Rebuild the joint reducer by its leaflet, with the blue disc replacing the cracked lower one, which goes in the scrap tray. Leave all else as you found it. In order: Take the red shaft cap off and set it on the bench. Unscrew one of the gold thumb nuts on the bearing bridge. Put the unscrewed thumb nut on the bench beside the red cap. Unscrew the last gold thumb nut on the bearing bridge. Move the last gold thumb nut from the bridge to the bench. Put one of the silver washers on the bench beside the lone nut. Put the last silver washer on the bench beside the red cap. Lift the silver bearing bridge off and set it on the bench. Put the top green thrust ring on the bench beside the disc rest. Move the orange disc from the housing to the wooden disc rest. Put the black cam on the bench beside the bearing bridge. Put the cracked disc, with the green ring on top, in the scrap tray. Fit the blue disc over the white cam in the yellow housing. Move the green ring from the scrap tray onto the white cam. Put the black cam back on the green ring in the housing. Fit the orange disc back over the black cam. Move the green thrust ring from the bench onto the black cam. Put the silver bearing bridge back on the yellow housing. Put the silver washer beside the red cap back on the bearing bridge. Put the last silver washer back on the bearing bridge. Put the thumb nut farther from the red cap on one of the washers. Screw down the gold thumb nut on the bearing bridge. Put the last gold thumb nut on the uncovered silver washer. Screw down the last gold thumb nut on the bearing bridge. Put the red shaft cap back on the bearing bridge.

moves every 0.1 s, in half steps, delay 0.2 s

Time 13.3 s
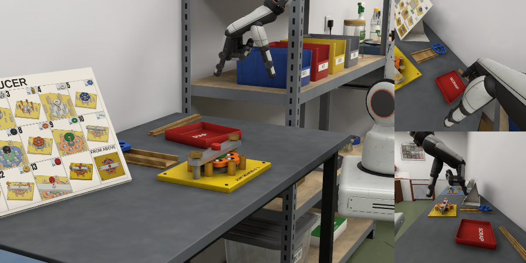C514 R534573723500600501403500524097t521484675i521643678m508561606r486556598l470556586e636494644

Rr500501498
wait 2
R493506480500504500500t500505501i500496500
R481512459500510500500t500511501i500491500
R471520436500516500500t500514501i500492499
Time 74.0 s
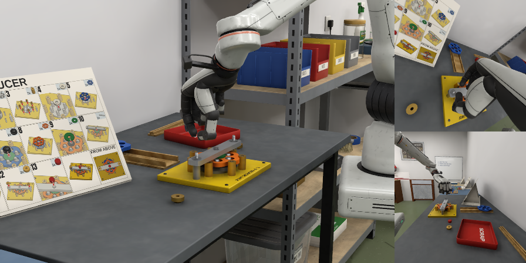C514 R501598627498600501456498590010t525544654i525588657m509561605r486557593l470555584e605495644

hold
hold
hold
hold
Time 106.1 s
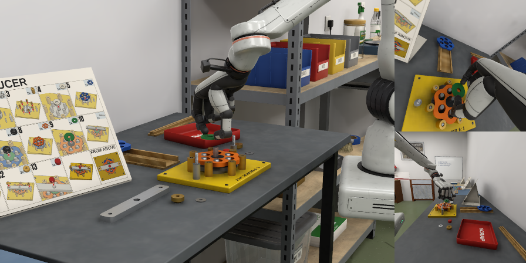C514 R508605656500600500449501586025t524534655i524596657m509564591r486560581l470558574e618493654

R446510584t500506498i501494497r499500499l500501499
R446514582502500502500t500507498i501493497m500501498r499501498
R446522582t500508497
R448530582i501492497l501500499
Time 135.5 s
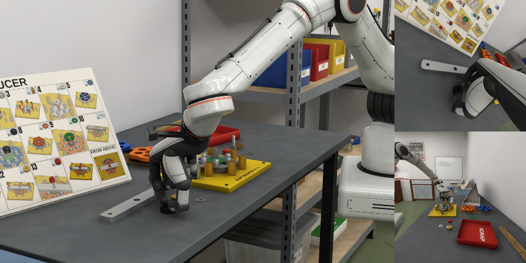C514 R485626583501600500452500588015t525540655i525588657m509564590r485561580l468560572e578517616

R502482502t499495500i499509500m500498510r500498504l500498504
R502488502t499498500m500498510r500497509l501497508
Rm500500508r500499506l501499505
Rm499500505l500501504
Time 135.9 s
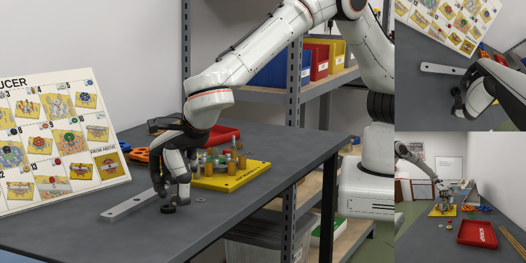C514 R485623583501600500452500588023t524535655i524596657m509562598r486559583l468558576e579516617

Rm499500504r500500503l501500502
Rm500500502l501500502
R502494502t500499499i499502499r500500503l501500502
R505478508t499493506i498507506r500500503l500499502
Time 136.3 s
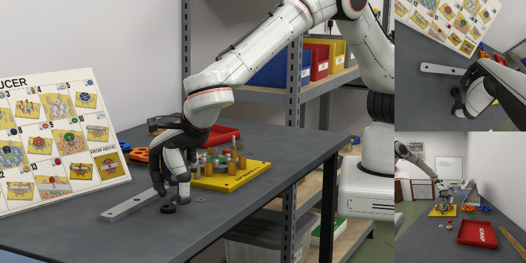C514 R485622583501600500452500588023t523535655i524598657m508562605r486558590l469557582e579516617

R507460518500498500500t495490514i497512517r500499502
R517454543500494500500t498487519i499511518r500499502l501499501
R527462566500490500500t502486514i500516512
R534466586500486500500t501485506i500516504
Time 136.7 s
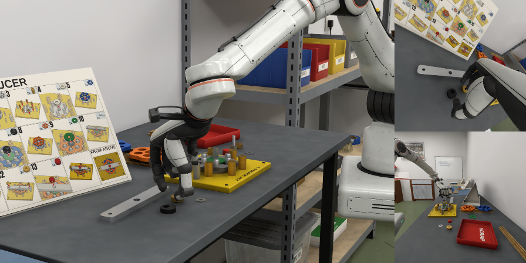C514 R486617586501600500450500587038t520526666i521609671m509562605r486557593l469556584e581514619

R537466594500484500500t500482502i500517501
R537468596500486500500t500481500i500516500
R539468597502486500500t501486500i500511500
R539472597502486500500t500493500
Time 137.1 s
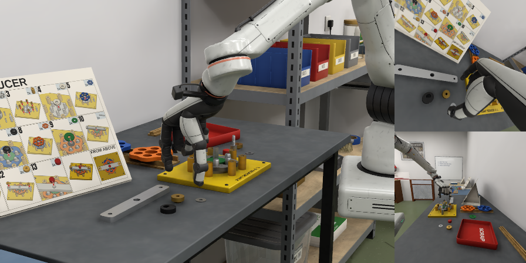C514 R493610604500600500441501581071t521504677i521630678m509562605r486557594l470556584e592502632

R539476597502486500500t499498500
R539482599502486500500
R540484601502486500500
R539488599502486500500
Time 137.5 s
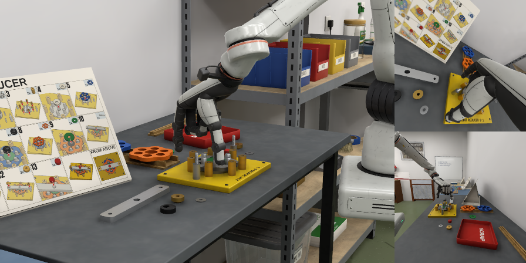C514 R502604625500600500432500574085t522494677i521639678m509562605r486557594l470556584e608495646

R537490596500486500500
R532492578500488500500
R524498560502492500500
R515516535
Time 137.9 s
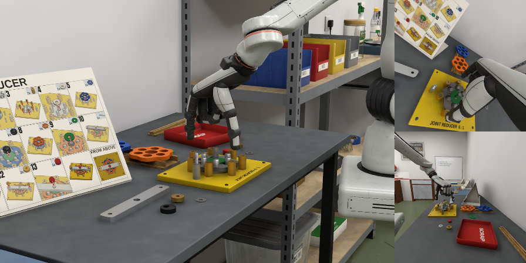C514 R510602646500600499424501565085t521494677i521639678m509562605r486557594l470556584e625493656

R505528516
R502522504502500500500
R500508502
hold
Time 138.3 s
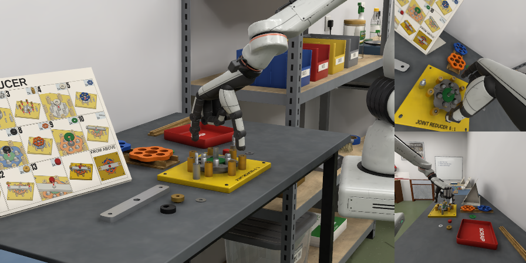C514 R512606653500600500423501563085t521494677i521639678m509562605r486557594l470556584e630493657

hold
R502498500
hold
hold
hold
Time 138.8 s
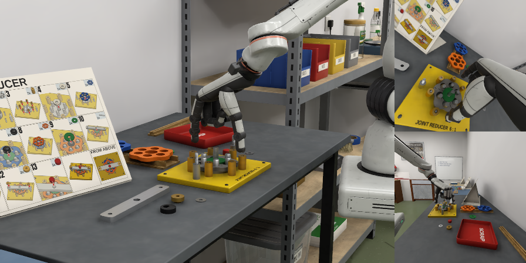C514 R512606653500600500422500563085t521494677i521639678m509562605r486557594l470556584e630493657

R500516502
R500532500
R500544500
R500544500
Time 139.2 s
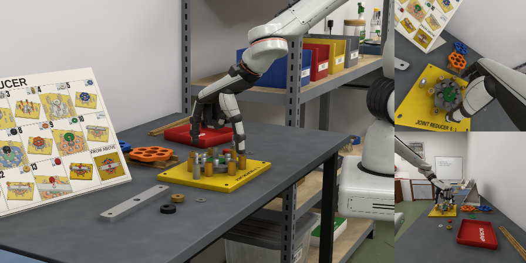C514 R513609653501600500423500563085t521494677i521639678m509562605r486557594l470556584e629493656

R500536502
R502524502
hold
R502502500
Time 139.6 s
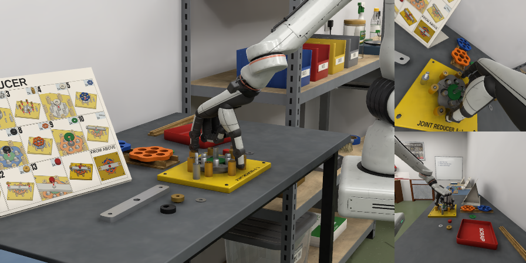C514 R512617653501600500422500563085t521494677i521639678m509562605r486557594l470556584e623493655

R500498500
hold
Rt500502500i500496500
Rt500504500i500494500
Rt500504500i500494500
Rt500504500i500494500
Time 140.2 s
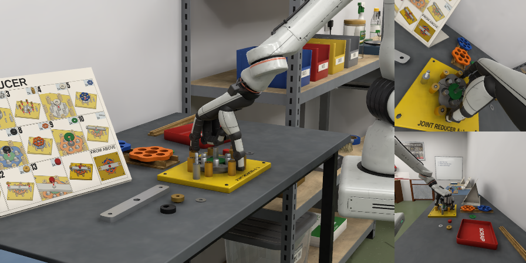C514 R512618653500600500422500563084t521495677i521637678m509562605r486557594l470556584e622493655

Rt500504500i500494500
Rt500504500i500494500
Rt500504500i500499500
Ri500494501r500500499
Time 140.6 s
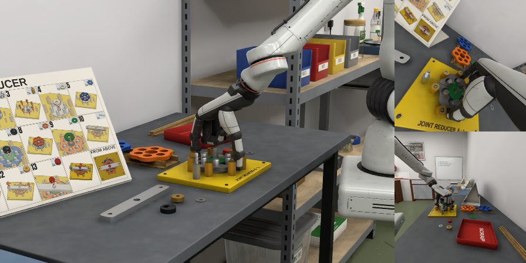C514 R512618653500600500422500563073t522501677i521628678m509562605r486557594l470556584e622493655

Rt500514501i501484501m500500496r500500496l500500497
Rt501523501i502474500l501500496
Rt501526500i502474499m500500495r500500496l501501496
Rt501527500m500500495r500500496l501501496
Rr500501496
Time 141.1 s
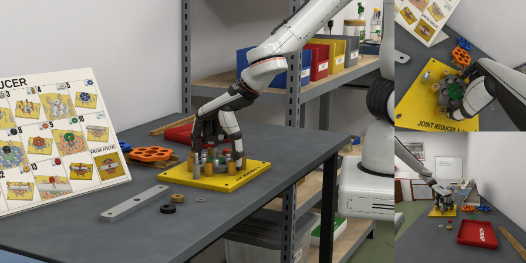C514 R512618653500600500422500563070t522502677i522625678m509562601r486557590l470556581e622493655

Rm500500496r500501496l500501497
Ri501474499m500500496r500501496l500501497
hold
R502490502m500500496r500501496l500501497
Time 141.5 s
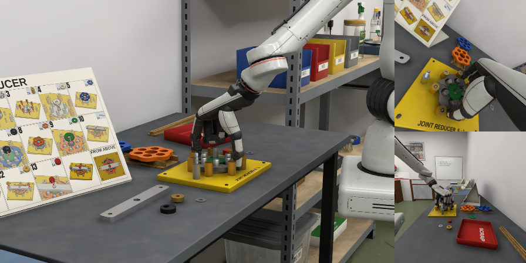C514 R512618653500600500423500563070t522502677i522625678m509562595r486558585l470557577e622493655

R502480502
R500470502m500501497r499501497l500501498
R500464502
R502458500m500502498r499502499
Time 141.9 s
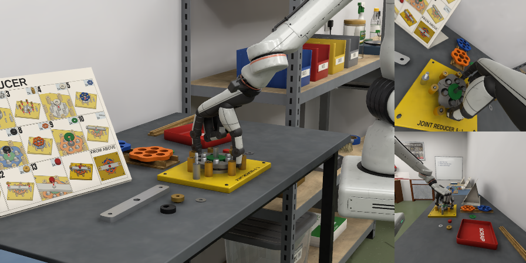C514 R512616653500600500422500563070t522502677i521625678m509562591r486559581l469559573e623493655

R502454502
R499448508
R497444520500498500500
R495456546500490500500
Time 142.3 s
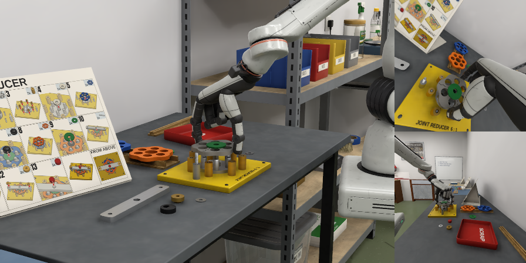C514 R512607653500600500422500563071t522502677i521625678m509564589r485560580l469559573e629493656

R491476571500480500500
R489490589500476498500
R487496595500476500500
R487500597500478502500
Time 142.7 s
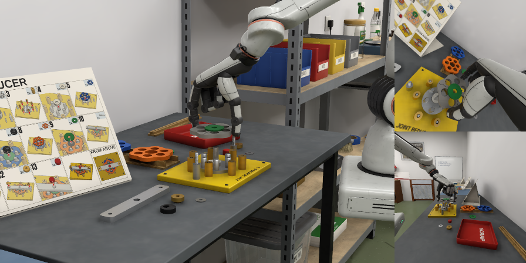C514 R511599664501600500416501555071t522502677i521625678m509564589r485560580l469559573e635493657

R491502591500482502500
R492504581500482502500
R491506575500482502500
R491508573502482502500
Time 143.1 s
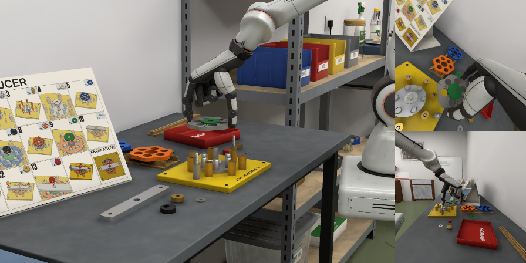C514 R508599684501600499408502540071t522502677i521625678m509564589r485560580l469559573e632493654

R491510573502482502500
R491512573502482502500
R492512577500482502500
R490514583500480502500
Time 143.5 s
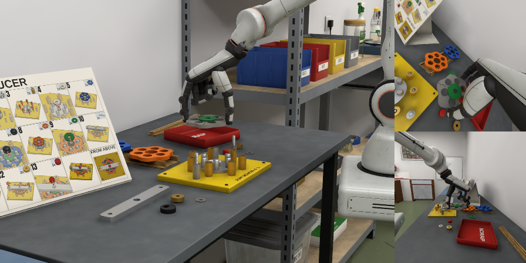C514 R506602700501600500404501527071t522502677i521625678m509564589r485560580l469559573e624493656

R489516593502478502500
R489518595502476502500
R489518597500476502500
R490518587500478502500
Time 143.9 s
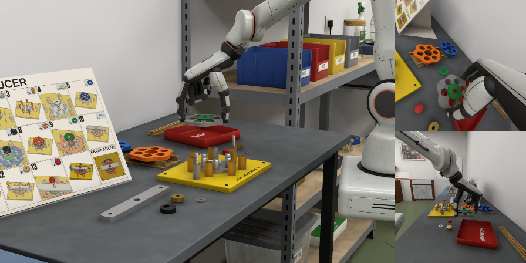C514 R504605719501600500401501511071t522502677i521625678m509564589r485560580l469559573e613494664

R491518571500482502500
R495526544502490502500
R499532520502496500500
R502522504
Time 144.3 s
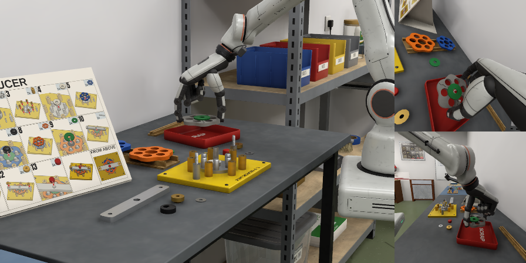C514 R501610736500600499400500496071t522502677i521625678m509564589r485560580l469559573e602499678

hold
hold
hold
hold
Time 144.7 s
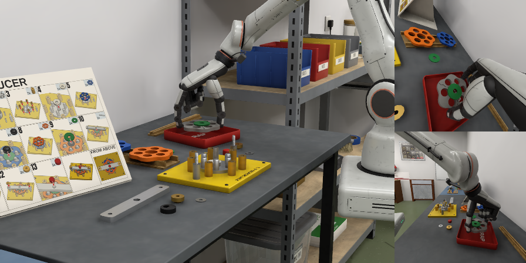C514 R501614738501600500400501495071t522502677i521625678m509564589r485560580l469559573e599501681

Rt499526500r500501499
R502498498
R502498496
hold
hold
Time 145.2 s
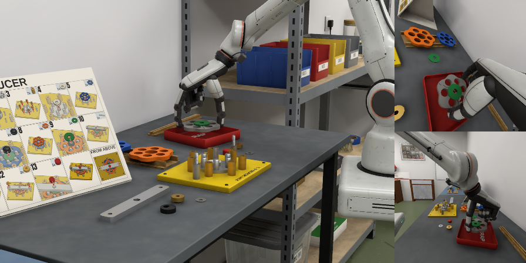C514 R501614738501600500400501495071t520502677i521625678m509564589r486561580l469559573e599500681

Rt502526500
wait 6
R502502500
R502508500
R502510500
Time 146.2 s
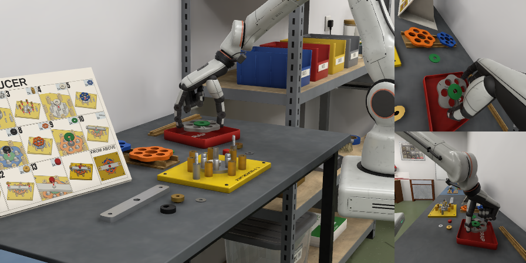C514 R501614737501600500400501495071t521502677i521625678m509564589r486561580l469559573e599500681

R502508500
R502506500
R502508498
R502508498
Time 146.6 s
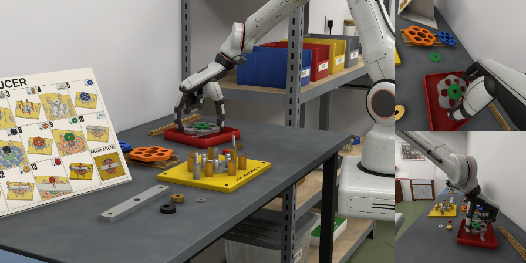C514 R501616738501600500400501495071t521502677i521625678m509564589r486561580l469559573e598501682

R502508500
R502508500
R502508500
R502506498
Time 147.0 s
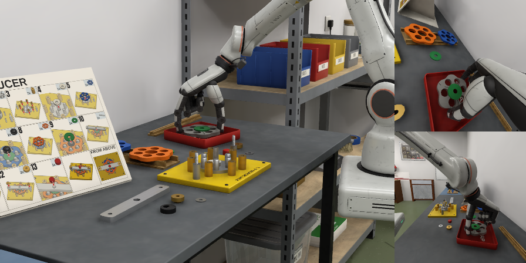C514 R502618738501600500400501495071t521502677i521625678m509564589r486561580l469559573e598501682

R502506500
R502508500
R502508500t503527500i502475499
R502508498
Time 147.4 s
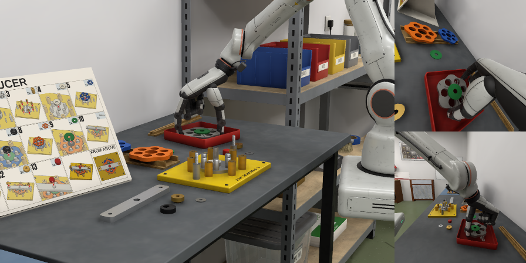C514 R502620738501600500400501495071t521502677i521625678m509564589r486561580l469559573e597502683

R502508498
R502498500
hold
hold
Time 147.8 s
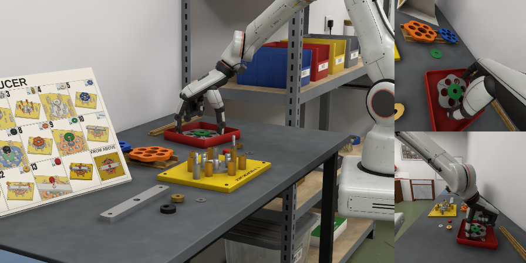C514 R502622738500600500400500495071t522502677i521625678m509564589r486561580l469559573e597502683

hold
R502498498
hold
Rt500517501i501484500
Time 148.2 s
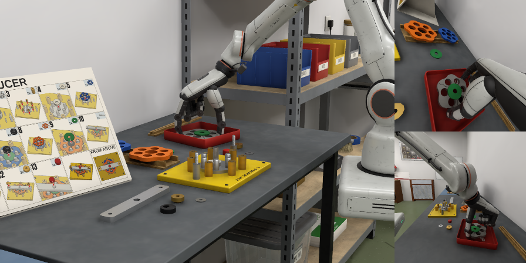C514 R502621738500600500400500495071t522502677i521625678m509564589r486561580l469559573e597502683

Rt500504500i500496500
Rt500499500i500501500
Rt500499500i500501500
Rt500499500i500502500
Rt500498500i500502500
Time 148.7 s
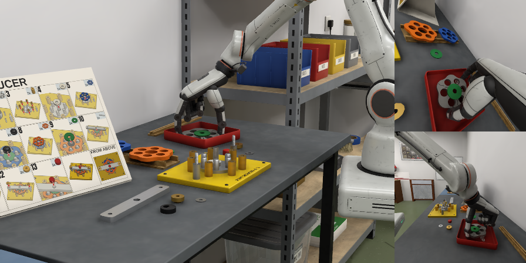C514 R502621738500600500400500495074t522500677i521627678m509564589r486561580l469559573e597502683

Rt500493500i500510500m500499504r500499502l500499502
Rt500494500m500499508r501496505l500499504
Rt499498500i500506500m500499508r500497509l501498504
Rm500500509r500499506l501498507
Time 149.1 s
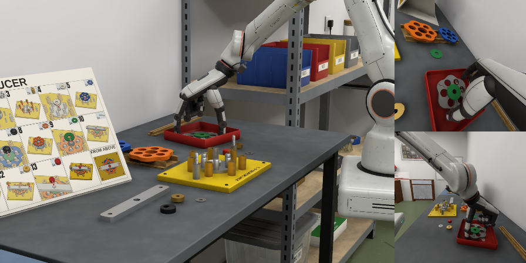C514 R502621738501600500400501495083t522495677i521635678m509563591r486560581l469558574e597502683

Rm500499508r500500503l501498506
Rm500499506r500500503l500500504
R502494498m500499503l501500503
R502490498m500500502r500500503
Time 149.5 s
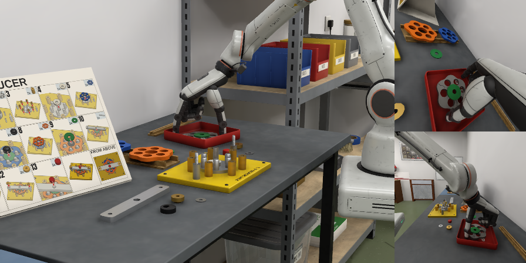C514 R502621738501600500400501495084t521494677i521638678m509562603r486557588l469556582e597502683

R500484498r500500503
R500476500r500500503l500500501
R502470500
R502468500
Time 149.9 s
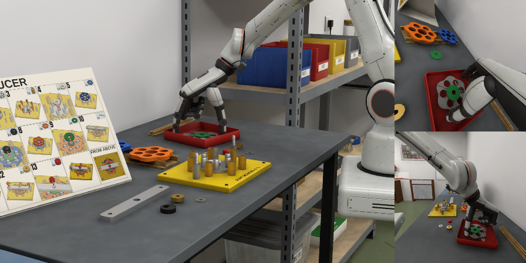C514 R501619738501600500400501495084t521494677i521638678m509562606r486557593l470556584e597502683

R502474500
R502486500
hold
hold
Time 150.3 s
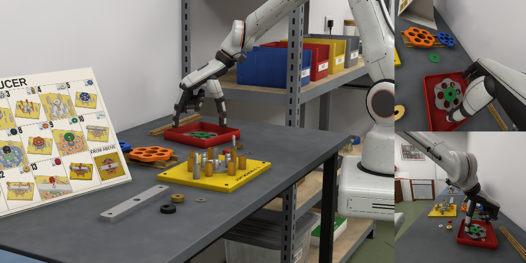C514 R502613738500600500400500495084t521494677i521638678m509562606r486557594l469556585e599500681

R496482494i500501500
R489466487
R472468474500492500500
R455484461500484500500
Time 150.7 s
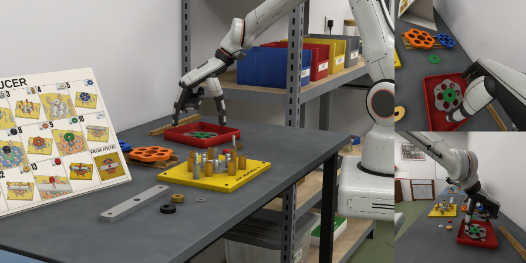C514 R501611737500600500400500495085t521494677i521639678m509562606r486557594l469556585e599500680

R436492449500478500500
R430490443500476500500
R425490439498476502500
R423490435498476502500
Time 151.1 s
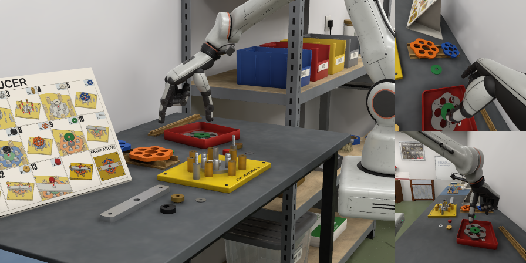C514 R490608728501600501402501482085t521494677i521639678m509562606r486557594l469556585e596501680

R425490437498478502500
R427488439500478502500
R425488439500478502500
R425490437498478502500
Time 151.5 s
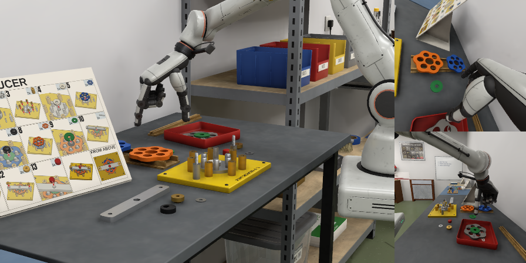C514 R473606715501600500406501465085t521494677i521639678m509562606r486557594l469556585e586506680

R425490437498476502500
R425490439498476504500
R427488441498478504500
R432490443498480502500
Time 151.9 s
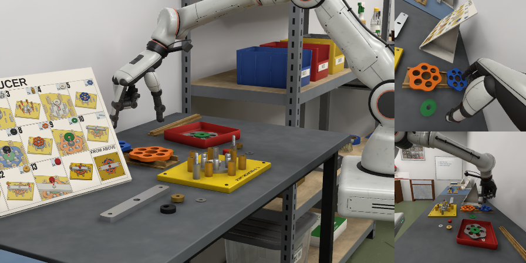C514 R456604701502600501414502449085t521494677i521639678m509562606r486557594l469556585e573513680

R444496454498484502500
R459504467498488502500
R479516484498492504500
R494526494
